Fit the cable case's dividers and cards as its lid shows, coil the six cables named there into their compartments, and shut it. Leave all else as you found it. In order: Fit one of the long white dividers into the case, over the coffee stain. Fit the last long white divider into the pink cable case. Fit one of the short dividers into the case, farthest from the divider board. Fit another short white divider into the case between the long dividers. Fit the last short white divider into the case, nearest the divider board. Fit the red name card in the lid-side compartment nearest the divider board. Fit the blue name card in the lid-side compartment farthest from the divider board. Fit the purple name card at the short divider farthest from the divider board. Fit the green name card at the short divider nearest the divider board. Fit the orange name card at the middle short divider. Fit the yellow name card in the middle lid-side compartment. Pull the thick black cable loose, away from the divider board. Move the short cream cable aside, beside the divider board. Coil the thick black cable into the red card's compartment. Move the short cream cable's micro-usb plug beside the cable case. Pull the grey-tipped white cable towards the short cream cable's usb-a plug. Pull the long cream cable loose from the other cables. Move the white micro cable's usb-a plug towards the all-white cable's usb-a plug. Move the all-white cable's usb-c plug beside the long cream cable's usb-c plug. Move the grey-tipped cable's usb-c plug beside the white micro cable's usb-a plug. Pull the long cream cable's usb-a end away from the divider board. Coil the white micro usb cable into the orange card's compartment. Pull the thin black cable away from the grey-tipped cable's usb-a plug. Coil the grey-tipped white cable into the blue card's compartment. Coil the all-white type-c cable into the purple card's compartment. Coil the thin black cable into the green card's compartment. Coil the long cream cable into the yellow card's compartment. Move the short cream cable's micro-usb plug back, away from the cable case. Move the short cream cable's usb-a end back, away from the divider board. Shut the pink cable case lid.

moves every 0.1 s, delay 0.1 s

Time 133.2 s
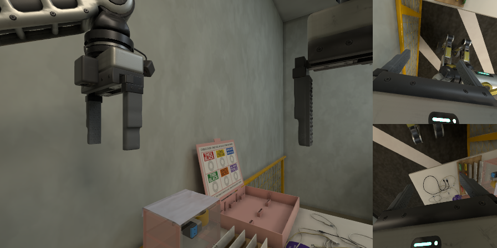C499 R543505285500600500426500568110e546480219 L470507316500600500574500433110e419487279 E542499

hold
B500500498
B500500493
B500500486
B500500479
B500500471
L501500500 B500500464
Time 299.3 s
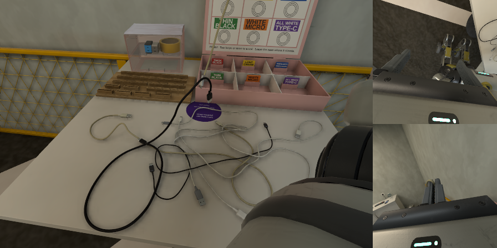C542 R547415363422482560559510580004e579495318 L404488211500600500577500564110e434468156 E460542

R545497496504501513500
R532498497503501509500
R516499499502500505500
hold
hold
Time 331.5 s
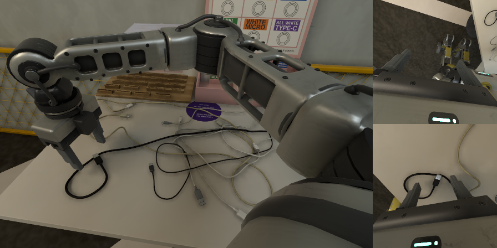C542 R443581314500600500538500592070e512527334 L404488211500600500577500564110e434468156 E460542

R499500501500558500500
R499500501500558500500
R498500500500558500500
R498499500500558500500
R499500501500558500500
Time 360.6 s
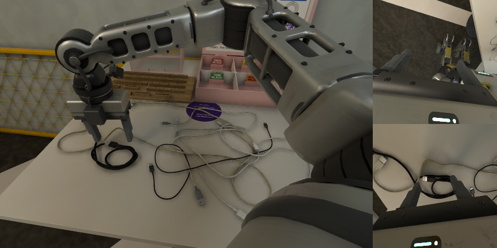C542 R453581326500600500600500490070e524515336 L404488211500600500577500564110e434468156 E460542

R498500500500558500500
R498500501500558500500
R499500501500554500500e497493498
R500499501499535500500
R500499500
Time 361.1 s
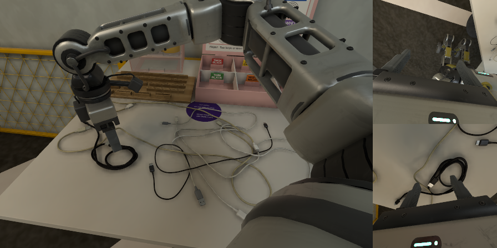C542 R452581326500600500545500411070e523513335 L404488212500600500577500564110e434468156 E460542

R500500500500502500500
hold
hold
R496496506500484500480
R492493513500468500460
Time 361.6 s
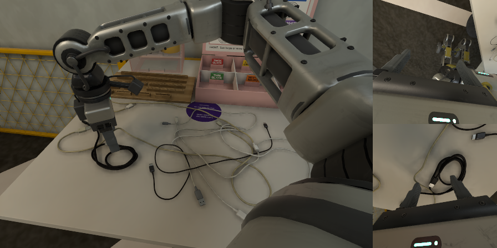C542 R452581326500600500543500410067e523512335 L404488211500600500577500564110e434468155 E460542

R487493517500455499476
R482495519500448499500
R476500520500444500500
R473504520500443501500
R472506520500444501500
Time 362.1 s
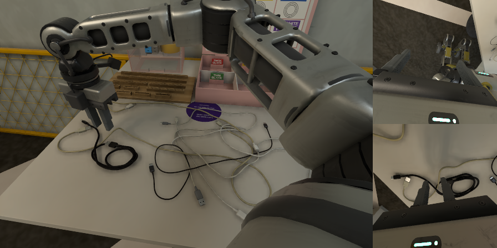C542 R443579336501600499597499476028e516516334 L404488211500600500577500564110e434468155 E460542

R473506519500446500500
R477505515501456500500
R483504511501468501500
R492502506501483501500
hold
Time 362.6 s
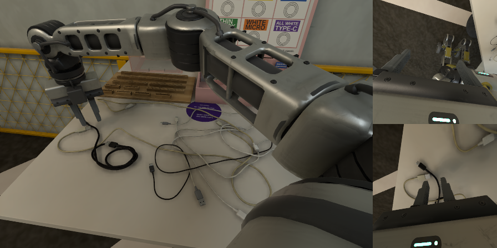C542 R432581344501600500586500551028e502522328 L404488211500600500577500564110e434468155 E460542

R499500500500499500500
hold
R500500500
R501500499500500500496
R505504496
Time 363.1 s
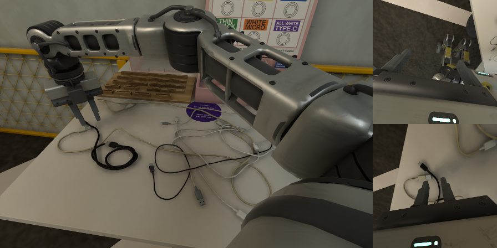C542 R431581344501600500585500553028e501522328 L404488211500600500577500564110e434468155 E460542

R509508493500500501500
R510511493
R508512494
R504513497
R501512499500501500500
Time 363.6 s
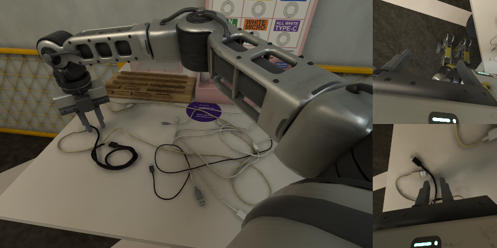C542 R435586341500600500585500553024e506523331 L404488211500600500577500564110e434468155 E460542

R500507500
R500502500500500500476
hold
hold
hold
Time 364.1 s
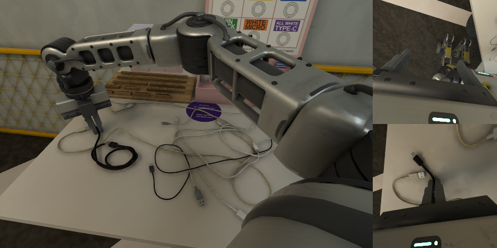C542 R435588341500600500585500552004e506525331 L404488211500600500577500564110e434468155 E460542

hold
hold
R500499499500501500500
R503491498500508500500
R507482497500517500500
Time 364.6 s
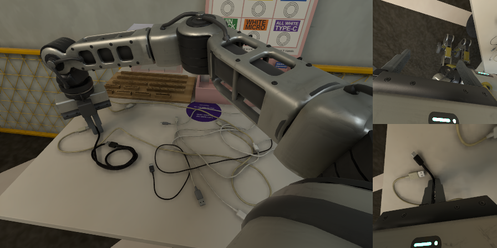C542 R435588340500600500586500551004e506524331 L404488211500600500577500564110e434468155 E460542

R513483494500530500500e514485505
R517491490500542500500e518486506
R520496488500548500500
R520498486499549500500
R520499485499550500500
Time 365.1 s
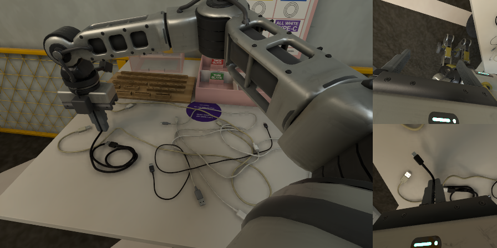C542 R443582336499600501599501486004e514518334 L404488211500600500577500564110e434468155 E460542

R521501484499550500500
R520503484499547499500
R518505485499543499500
R515506487500535500500
R512505490500525500500e508496501
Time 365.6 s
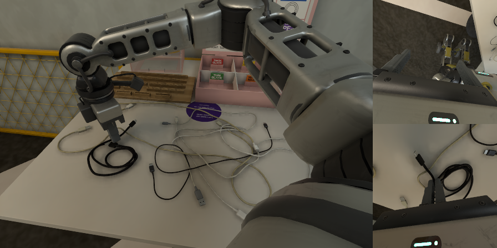C542 R453584328500600500556500417004e523515336 L404488211500600500577500564110e434468156 E460542

R506503495500513500500e504496500
hold
hold
hold
hold
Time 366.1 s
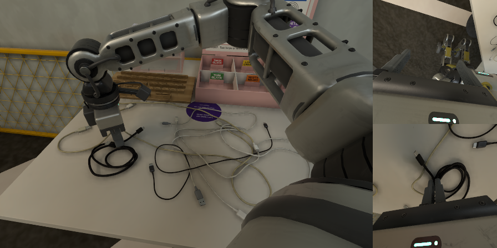C542 R456585326500600500542501409004e526514336 L404488211500600500577500564110e434468155 E460542

R501501498499501500500
R501503497499501499540
R501502498500500499540
R500501499500500500531
R500500500
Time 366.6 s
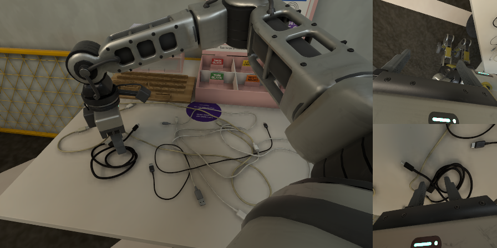C542 R456585325501600500541500409045e525514336 L404488211500600500577500564110e434468155 E460542

hold
hold
hold
hold
hold
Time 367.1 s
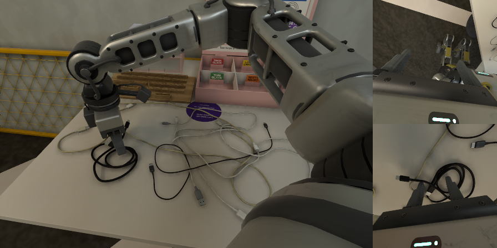C542 R456585325500600500541500409050e526515336 L404488211500600500577500564110e434468155 E460542

hold
hold
hold
hold
R502506500
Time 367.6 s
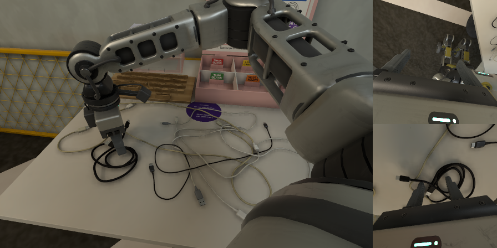C542 R456585325500600500541500409050e526515336 L404488211500600500577500564110e434468155 E460542

R503511500
R503509501
R501504501500500500460
R500501500500500500460
R500501499500500500490
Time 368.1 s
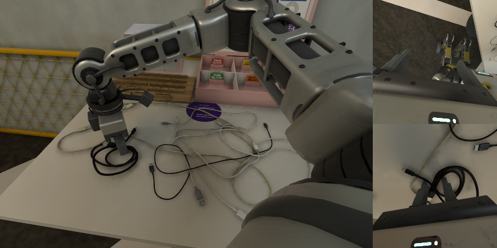C542 R457588325500600500541500409017e526516337 L404488211500600500577500564110e434468156 E460542

R500501499500500500495
R500501500500500500494
R500501500500500500483
hold
hold
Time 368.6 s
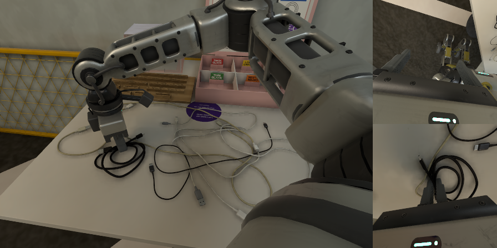C542 R457588325500600500541500409009e526516337 L404488211500600500577500564110e434468156 E460542

R500499500
R500490500
R501479500
R501472500500498500500
R503469501500495499500
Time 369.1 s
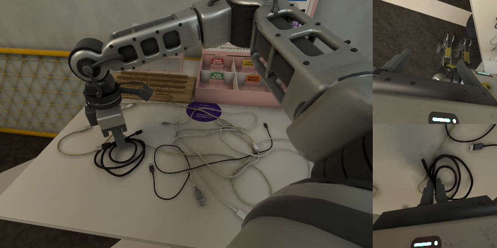C542 R457583325500600500541500409009e527514336 L404488211500600500577500564110e434468156 E460542

R507466502500487499500
R513463503501479500500
R521461505503472499500
R527461508506470497500
R532464509509472496500
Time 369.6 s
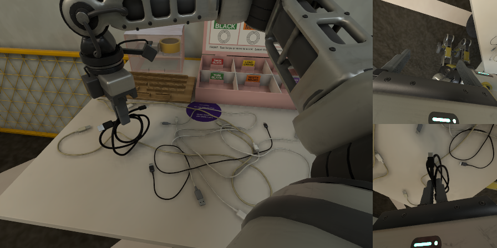C542 R464564327501600503570502428008e534507335 L404488211500600500577500564110e434468155 E460542

R533469510512476495500
R528477508511482496500e523488495
R519485505508488497500e517491496
R510493503
R503498501501498500500
